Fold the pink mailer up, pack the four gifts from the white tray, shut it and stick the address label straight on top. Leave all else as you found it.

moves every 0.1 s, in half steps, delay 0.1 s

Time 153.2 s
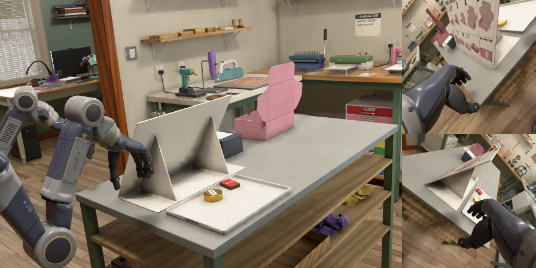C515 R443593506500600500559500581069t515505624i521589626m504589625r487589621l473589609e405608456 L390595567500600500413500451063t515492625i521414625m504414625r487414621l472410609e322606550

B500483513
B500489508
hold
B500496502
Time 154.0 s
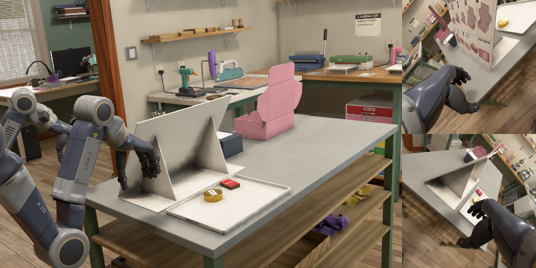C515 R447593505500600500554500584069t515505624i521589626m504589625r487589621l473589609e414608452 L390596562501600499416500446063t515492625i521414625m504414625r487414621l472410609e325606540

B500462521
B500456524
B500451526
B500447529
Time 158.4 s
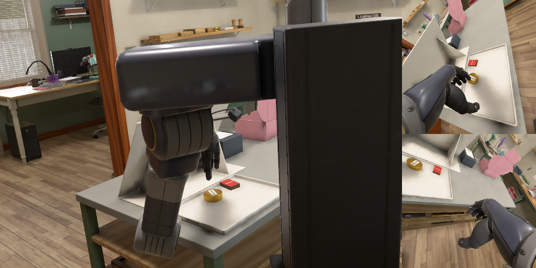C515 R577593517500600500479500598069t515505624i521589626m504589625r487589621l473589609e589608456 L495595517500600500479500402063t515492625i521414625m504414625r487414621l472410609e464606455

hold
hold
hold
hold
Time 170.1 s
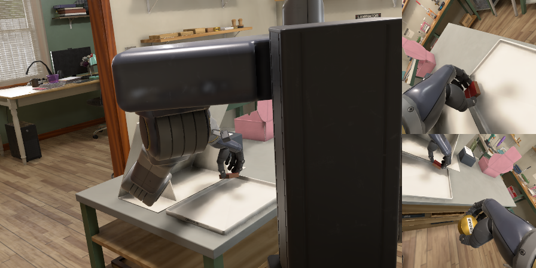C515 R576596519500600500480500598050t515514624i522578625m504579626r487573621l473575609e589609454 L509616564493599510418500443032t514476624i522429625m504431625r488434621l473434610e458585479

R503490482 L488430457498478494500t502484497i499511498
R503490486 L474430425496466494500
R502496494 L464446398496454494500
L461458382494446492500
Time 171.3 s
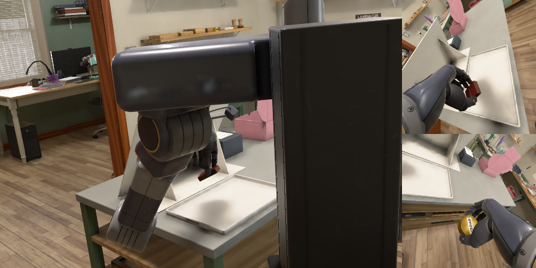C515 R577594517500600500480500598050t515514624i522578625m504579626r487573621l473575609e589609454 L494594518501600501478501402031t515476624i521428626m504431625r488435621l473435610e452601456

Rm500490497r500498500
R500496494 L502498494
R500496494
hold
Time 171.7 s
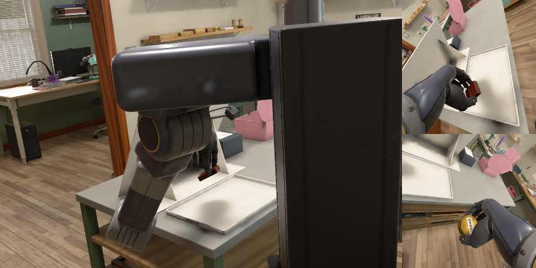C515 R577594516500600500480500598050t515514624i522577625m504579625r487573622l473575609e589609454 L495594518501600501478501402031t515476624i521428626m504431625r488435621l473435610e451601456

hold
hold
B496505498
B489515495
L498498494500500500500 B481526492
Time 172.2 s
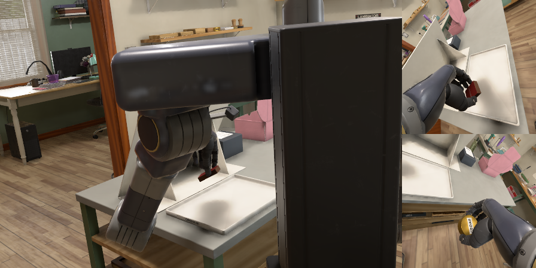C515 R576594515499600500481500598050t515514624i522577625m504579625r487573622l473575609e588609454 L494594518501600501478501403031t515476624i521428626m504431625r488435621l473435610e451601455

B474535490
B468542488
B466546486
B465547485
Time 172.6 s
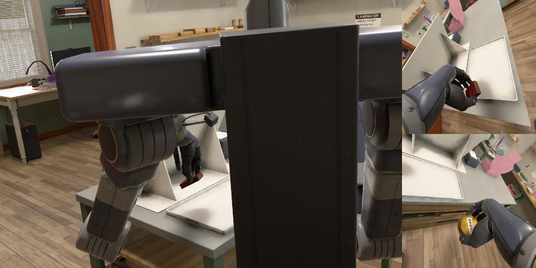C515 R563594501500600500484500599050t515514624i522577625m504579625r487573622l473575609e575609441 L481594506501600501474501403031t515476624i521428626m504431625r488435621l473435610e438601447

B466545486
B470541487
B475534489
B481525492
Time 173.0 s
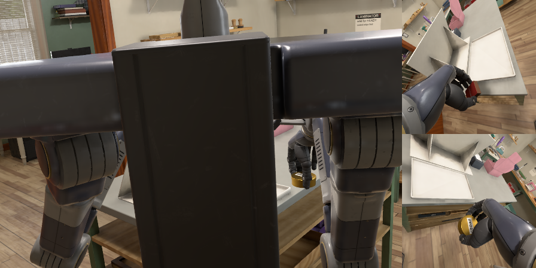C515 R545594484500600500488500599050t515514624i522577625m504579625r487573622l473575609e553609422 L464594493501600501470501405031t515476624i521428626m504431625r488435621l473435610e416600435

B489515496
B497506498
B500503497
B501507495
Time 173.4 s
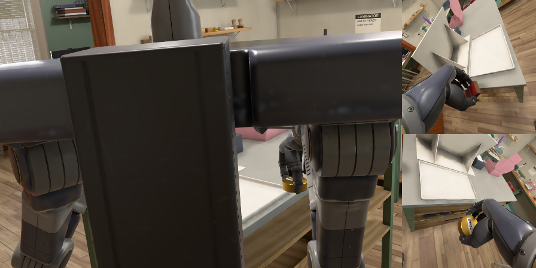C515 R542594481500600500489500599050t515514624i522577625m504579625r487573622l473575609e549609419 L461594491501600501469501405031t515476624i521428626m504431625r488435621l473435610e412600434

B501513492
B500519489
B500524486
B500528483
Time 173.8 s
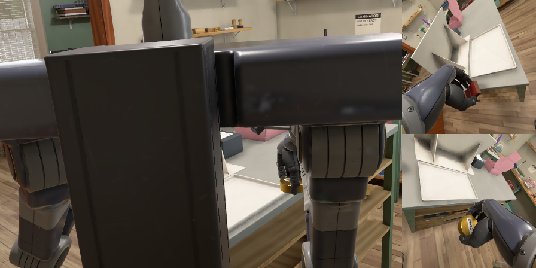C515 R540594481500600500492500600050t515514624i522577625m504579625r487573622l473575609e545609418 L458594493501600500466501406031t515476624i521428626m504431625r488435621l473435610e409600436

B500532480
B501537478
B501541475
B501545473
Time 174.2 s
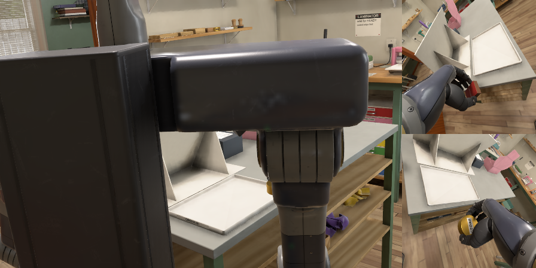C515 R531594479499600500499500600050t515514624i522577625m504579625r487573622l473575609e533609416 L451594496501600500460501408031t515476624i521428626m504431625r488435621l473435610e398600443

B502548471
B502552468
B502555466
B502558465
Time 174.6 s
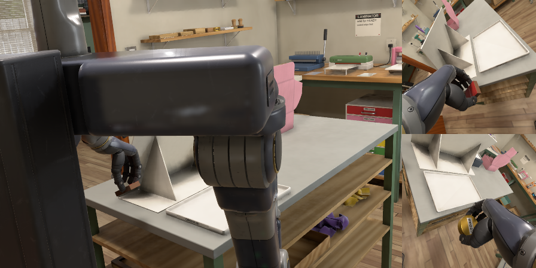C515 R519594478500600500508500600050t515514624i522577625m504579625r487573622l473575609e516609415 L441594503501600500452501412031t515476624i521428626m504431625r488435621l473435610e384600454

B502560463
B502563461
B503565460
B503567460
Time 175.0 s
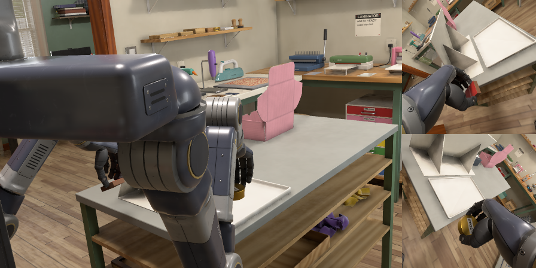C515 R504594478500600500520500598050t515514624i522577625m504579625r487573622l473575609e494609416 L429594512501600500442501419031t515476624i521428626m504431625r488435621l473435610e367600470

L498500500 B503568459
B503569458
B503570457
B503570457
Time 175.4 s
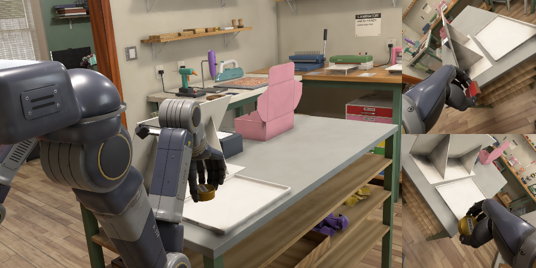C515 R484594481500600500534500594050t515514624i522577625m504579625r487573622l473575609e463609422 L415594526501600500430501428031t515476624i521428626m504431625r488435621l473435610e346600496

B503570457
B503570458
B503569458
B503567459
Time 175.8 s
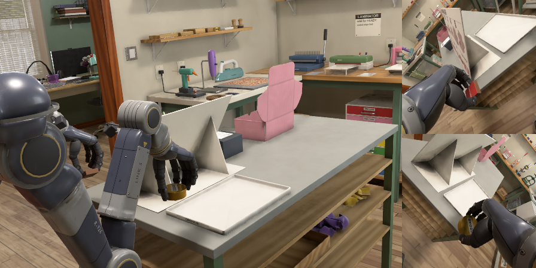C515 R470594486500600500545500589050t515514624i522577625m504579625r487573622l473575609e444609429 L406594538501600500423501437031t515476624i521428626m504431625r488435621l473435610e336600513

B502566460
B502565460
B502563461
B502560463
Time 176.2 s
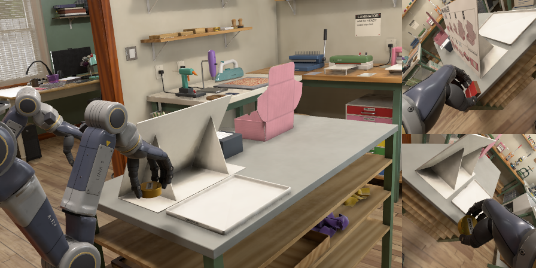C515 R455594492500600500556500583050t515514624i522577625m504579625r487573622l473575609e422609439 L398594552501600500415501447031t515476624i521428626m504431625r488435621l473435610e325600536

B502557465
B502554467
B502551469
Ri498493499r501497499 B502548471
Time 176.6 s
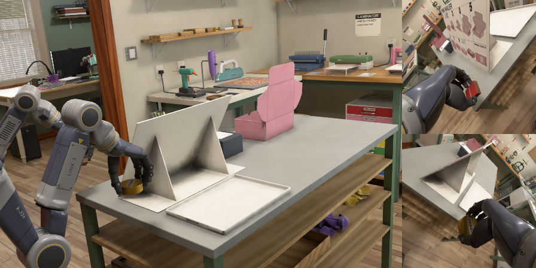C515 R441594500500600500565500576050t515514624i522577625m504579625r487573622l473575609e400609452 L392594566501600500409501458031t515476624i521428626m504431625r488435621l473435610e317600562

B501544473
B501540476
B501536478
B501532481
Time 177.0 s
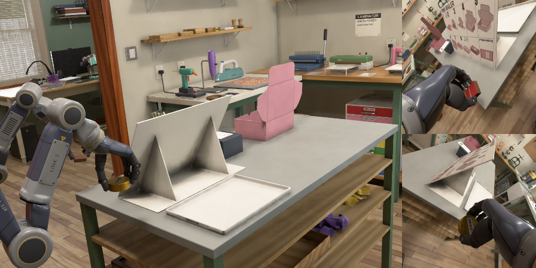C515 R434594506500600500570500571050t515513624i521577625m504579625r487572621l473575609e391609460 L390594575501600500407501464031t515476624i521428626m504431625r488435621l473435610e315600574

B500527484
B500522486
B500517489
Rt498518498r501498500 Lt503485496i500512497 B500513492
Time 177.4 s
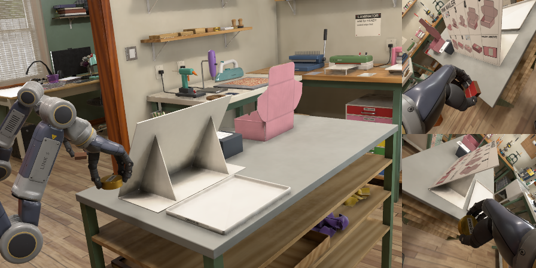C515 R429594510500600500574500568050t515513624i521577625m504579625r487572621l473575609e383609467 L388594581501600499405501469031t515476624i521428626m504431625r488435621l473435610e313600585

B500508495
hold
B500505497
B501512491
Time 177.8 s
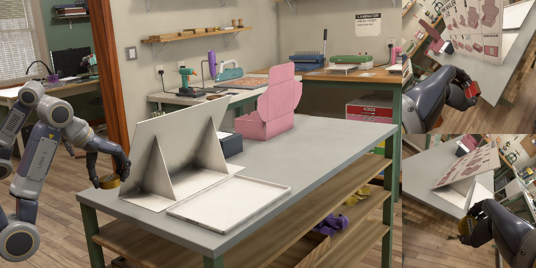C515 R428594511500600500575500567050t514513625i521577625m504579625r488573622l473575609e381609469 L388594583501600500405501470031t516477624i522429626m504432625r488435621l473435610e313600588

B501520483
B502528476
Rt500519497 B502537470
B503543465
